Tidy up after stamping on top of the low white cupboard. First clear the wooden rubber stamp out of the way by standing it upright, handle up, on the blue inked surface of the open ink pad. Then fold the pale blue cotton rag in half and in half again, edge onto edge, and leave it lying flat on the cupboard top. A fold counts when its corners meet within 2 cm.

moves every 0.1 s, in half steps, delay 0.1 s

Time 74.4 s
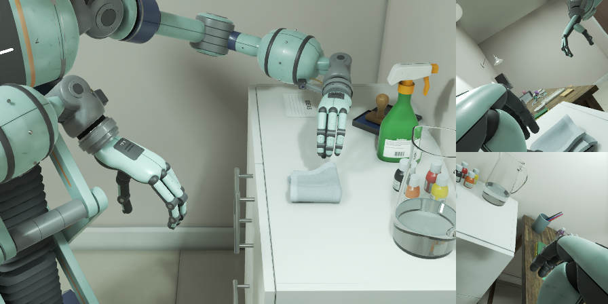C530 R471652470509600497594491466075t515502624i521592626m504592625r488593621e389604417 L551669546490578439512562577024t515473624i521434625m504434625r487433622e489637629

L497520482489482501500
L497512473494490500500
L494504473
L495498485
hold
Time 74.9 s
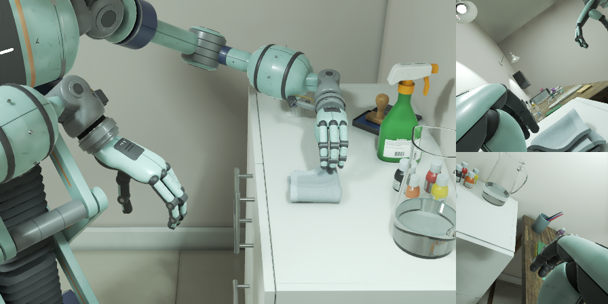C530 R471652469509600497594491466075t515502624i521592626m504592625r488593621e389604417 L552673540497574433504567574024t515473624i521433625m504433625r487433622e484646628

hold
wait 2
Lt500496500i500503500m500503500r500504500
L498498506t500494500i500504500m500505500r500505500
L498498509i500504500r500505500
L498498509t500495500i500505500m500505500r500506500
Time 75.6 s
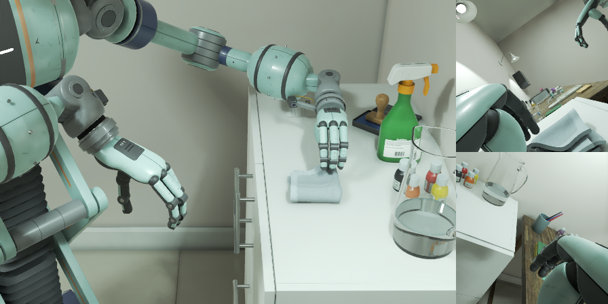C530 R471652469509600497594491466075t515502624i521592626m504592625r488593621e389604417 L552673540497574433504567574017t515469624i521436625m504437625r487436622e485646628

L496498507t500496500i500505500m500505500r500505500
L496498507t500496500i500505500m500505500r500506500
L496498507t500496500i500505500m500505500r500506500
L498498506t500496500i500505500m500505500r500506500
L498498506t500496500i500505500m500505500r500506500
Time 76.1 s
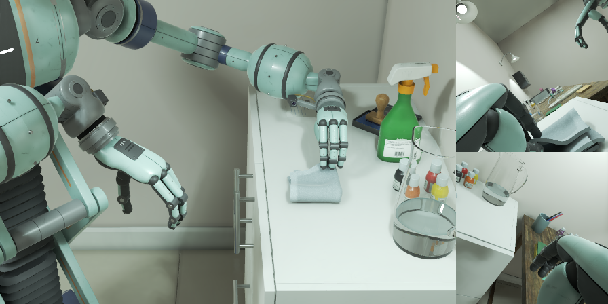C530 R471652469509600497594491466075t515502624i521592626m504592625r488593621e389604417 L552673542497574433504567574004t515463624i521444625m504444625r487445622e484646629

L497496503t500495500i500505500m500505500r500506500
L495482496t500494500i500506499m500505500r500505500
L494472492t500492499i500507498m500506499
L495480496500502500500t500494498i499505499m500502499
L497498503499504502500t501488496i499508498m500504498
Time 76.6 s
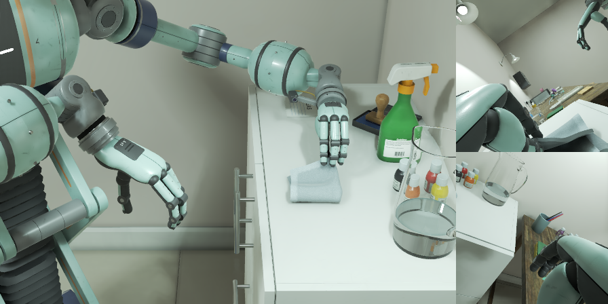C530 R471652469509600497594491466075t515502624i521592626m504592625r488593621e389604417 L552670540496575433504567574000t515462626i522447626m504449627r487453622e485645629

L498512509499506502500t502482493i498511496m501505497
L499520510500508500500t502480493i499512496m501506497
L503514508498514499500
L505506504498520499500e544500446
L503502503500520500500
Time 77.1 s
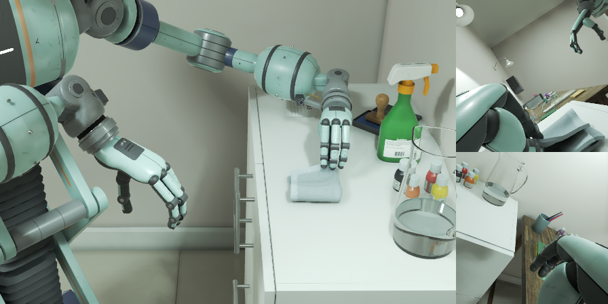C530 R471652470509600497594491466075t515502624i521592626m504592625r488593621e389604417 L553673542490574433511568573000t515462626i522448626m504450626r487453622e488646625

L503500503501516498500
hold
L496498505500502500500
hold
hold
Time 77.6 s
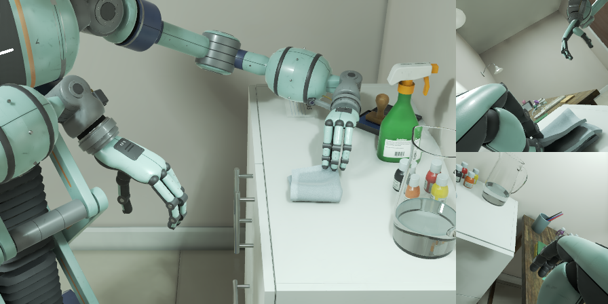C530 R471652469509600497594491466075t515502624i521592626m504592625r488593621e389604417 L554673542484574435518567572000t515462626i522448626m504450626r487453622e493645619

L496500502499500492500
L497500503499500483500
L496502505498500477500
L493502505498500475500
L492502503498498475500
